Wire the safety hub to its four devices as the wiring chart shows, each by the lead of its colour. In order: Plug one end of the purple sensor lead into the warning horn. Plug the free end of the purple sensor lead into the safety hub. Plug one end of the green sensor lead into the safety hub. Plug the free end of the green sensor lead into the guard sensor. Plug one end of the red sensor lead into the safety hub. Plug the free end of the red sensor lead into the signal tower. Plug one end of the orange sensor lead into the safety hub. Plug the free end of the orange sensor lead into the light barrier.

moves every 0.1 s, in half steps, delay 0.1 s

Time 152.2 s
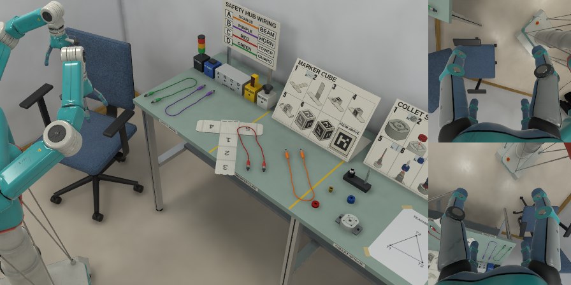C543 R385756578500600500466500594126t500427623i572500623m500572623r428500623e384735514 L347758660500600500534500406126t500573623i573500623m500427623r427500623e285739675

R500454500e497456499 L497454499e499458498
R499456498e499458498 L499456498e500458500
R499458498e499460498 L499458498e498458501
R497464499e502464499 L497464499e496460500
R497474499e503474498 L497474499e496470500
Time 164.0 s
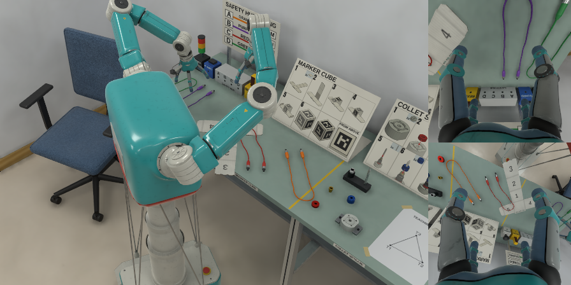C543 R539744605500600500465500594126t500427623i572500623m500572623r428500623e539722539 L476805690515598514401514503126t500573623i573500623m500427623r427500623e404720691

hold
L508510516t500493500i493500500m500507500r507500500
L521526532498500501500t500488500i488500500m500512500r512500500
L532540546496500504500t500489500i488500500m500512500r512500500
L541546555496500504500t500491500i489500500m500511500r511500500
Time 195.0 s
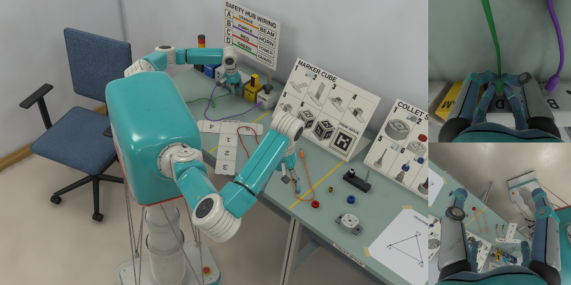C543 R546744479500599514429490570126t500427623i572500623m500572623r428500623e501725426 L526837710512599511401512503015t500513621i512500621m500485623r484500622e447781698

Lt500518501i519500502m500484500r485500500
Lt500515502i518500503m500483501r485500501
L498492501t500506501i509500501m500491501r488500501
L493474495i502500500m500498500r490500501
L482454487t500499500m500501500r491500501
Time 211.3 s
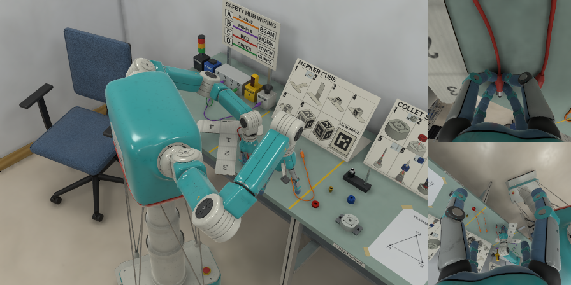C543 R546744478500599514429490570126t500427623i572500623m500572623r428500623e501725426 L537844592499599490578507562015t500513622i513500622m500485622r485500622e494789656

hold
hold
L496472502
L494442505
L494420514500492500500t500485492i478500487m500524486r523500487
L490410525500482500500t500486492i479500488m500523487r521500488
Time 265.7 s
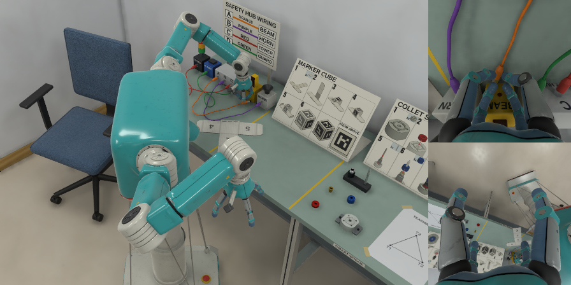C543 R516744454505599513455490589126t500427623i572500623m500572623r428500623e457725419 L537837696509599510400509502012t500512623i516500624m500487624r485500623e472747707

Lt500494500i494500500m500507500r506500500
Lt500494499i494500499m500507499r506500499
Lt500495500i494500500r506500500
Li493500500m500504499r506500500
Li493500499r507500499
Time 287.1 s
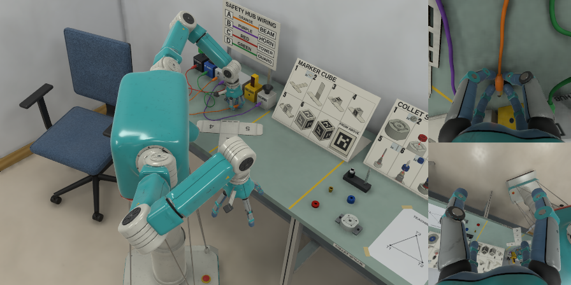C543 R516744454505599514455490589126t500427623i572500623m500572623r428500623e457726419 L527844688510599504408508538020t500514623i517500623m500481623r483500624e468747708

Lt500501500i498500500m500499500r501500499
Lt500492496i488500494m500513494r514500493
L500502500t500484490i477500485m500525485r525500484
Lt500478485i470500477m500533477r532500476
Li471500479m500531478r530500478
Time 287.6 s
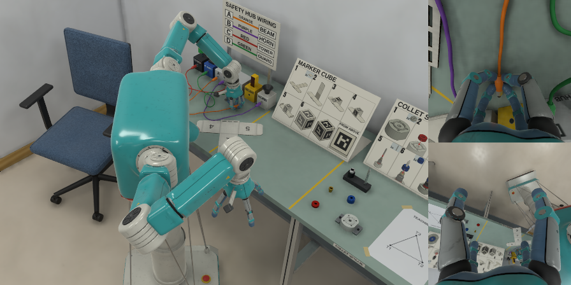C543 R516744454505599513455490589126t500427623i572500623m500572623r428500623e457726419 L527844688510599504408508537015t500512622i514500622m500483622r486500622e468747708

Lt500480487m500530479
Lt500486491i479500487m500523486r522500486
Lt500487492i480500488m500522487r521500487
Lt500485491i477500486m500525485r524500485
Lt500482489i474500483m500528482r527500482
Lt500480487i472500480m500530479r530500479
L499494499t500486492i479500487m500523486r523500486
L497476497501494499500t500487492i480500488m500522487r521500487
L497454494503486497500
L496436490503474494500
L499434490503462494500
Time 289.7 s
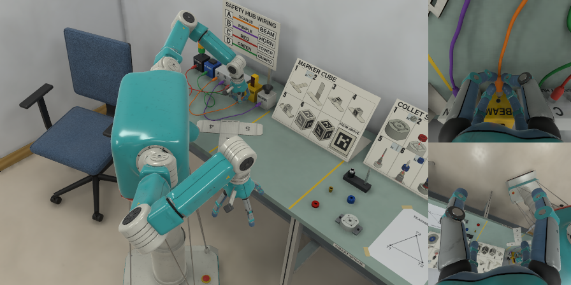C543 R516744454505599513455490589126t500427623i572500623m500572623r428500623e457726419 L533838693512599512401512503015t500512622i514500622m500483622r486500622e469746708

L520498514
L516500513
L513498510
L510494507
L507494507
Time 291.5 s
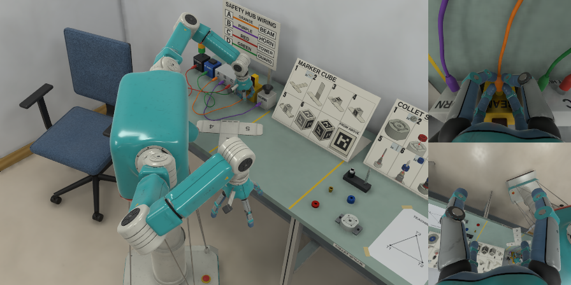C543 R516744453505599514455490589126t500427623i572500623m500572623r428500623e457726419 L539838698513598513401513503015t500512622i514500622m500484622r486500622e472748707

L496492496
L496494493
L497494494503500497500
hold
hold
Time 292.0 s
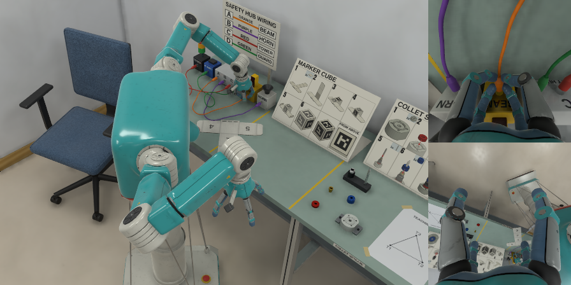C543 R517744454505599513455490589126t500427623i572500623m500572623r428500623e457726419 L539838697515598515401515503014t500511622i513500621m500484622r486500623e471748707

Lm500529480r530500478
L496494496500500500500t500489492i481500488m500521487r521500486
Lt500505499i500500498m500502497r501500496
Lt500516501i515500501m500488500r486500500
Lt500519502i518500502m500486501r484500500
Lt500516502i518500503m500485502r484500501
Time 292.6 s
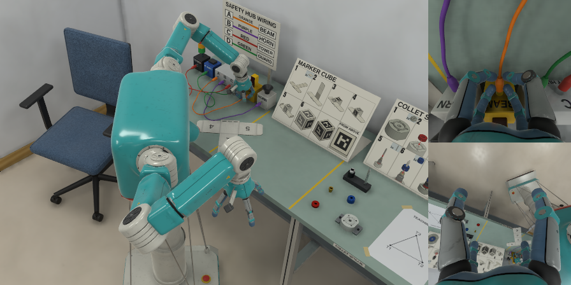C543 R516744454505599514455490589126t500427623i572500623m500572623r428500623e457726419 L538837697515598515401515503040t500527623i525500622m500474622r474500622e471747707

L500496500t500506501i508500501m500492501r492500501
Lm500498500r498500500
hold
Lm500501500
Lr500500501
hold
L500492500
L497474497
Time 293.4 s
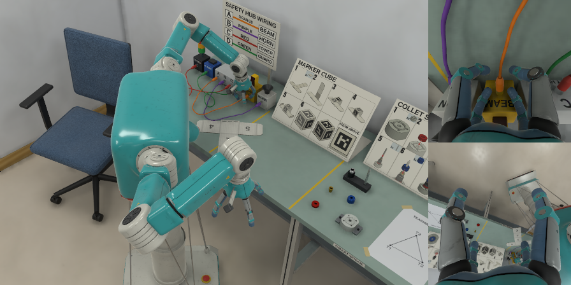C543 R517744454505599513455490589126t500427623i572500623m500572623r428500623e457726419 L538836697515598515401515503047t500530623i530500623m500470623r470500624e471747707

L494452492
L486434486
L477424480
L469422472
L462426465
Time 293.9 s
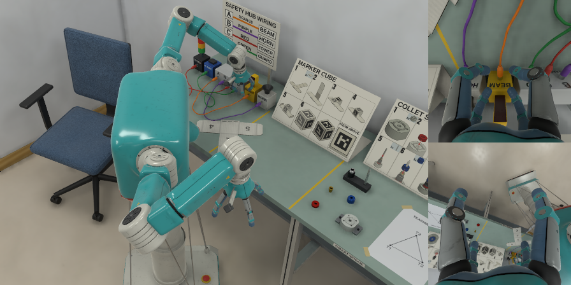C543 R517744454505599513455490589126t500427623i572500623m500572623r428500623e457726419 L534820692516598515401515503047t500530623i530500623m500470623r470500624e463738707

L457432461
L454440458
L454452458
L457464458
L466478466
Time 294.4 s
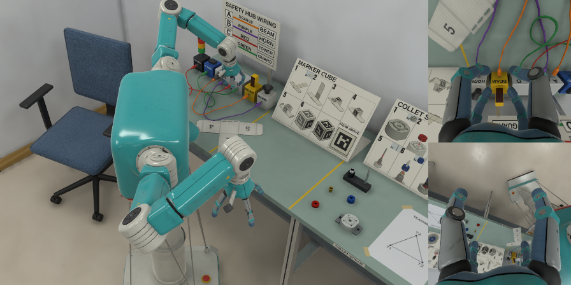C543 R516744454505599513455490589126t500427623i572500623m500572623r428500623e457726419 L522806681516598515401515503047t500530623i530500623m500470623r470500624e453730706

L476486476
L486492489
hold
L499498499
hold
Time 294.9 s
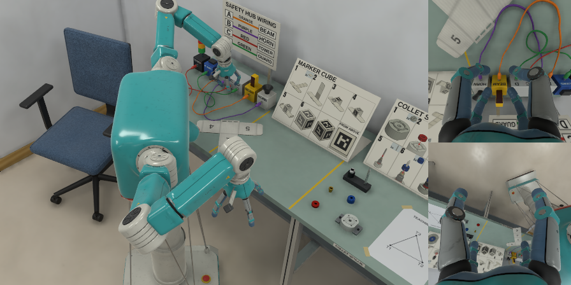C543 R516744454505599513455490589126t500427623i572500623m500572623r428500623e457726419 L518804678515598515401515503047t500530623i530500623m500470623r470500624e451729705

hold
hold
hold
hold
hold
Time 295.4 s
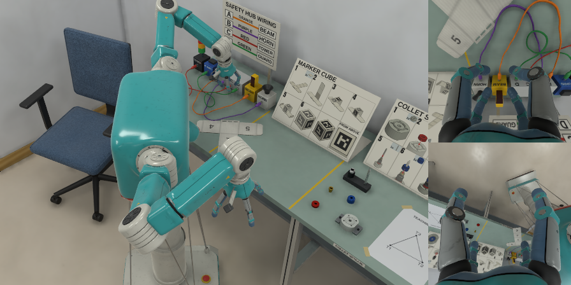C543 R516744454505599513455490589126t500427623i572500623m500572623r428500623e457726419 L518804678515598515401515503047t500530623i530500623m500470623r470500624e451729705

hold
hold
hold
hold
hold
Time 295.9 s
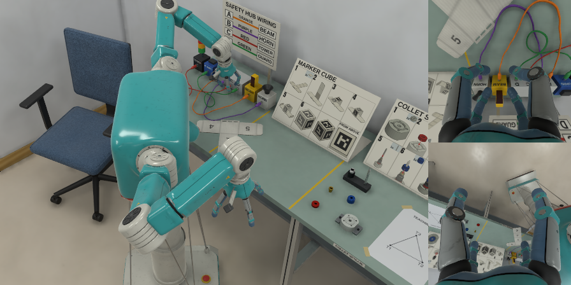C543 R516744454505599513455490589126t500427623i572500623m500572623r428500623e457726419 L518804678515598515401515503047t500530623i530500623m500470623r470500624e451729705

done
